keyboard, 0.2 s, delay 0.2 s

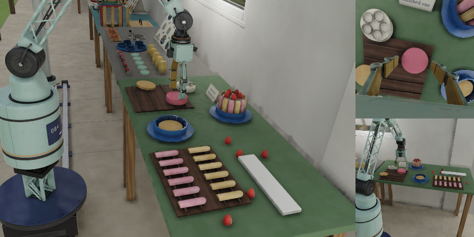R 44 670 1539, 0 100 -1, 34 -1 -94, 118. Base. Camera 743, 3 47 88, 100 -7 0

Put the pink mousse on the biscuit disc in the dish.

> f6 z3
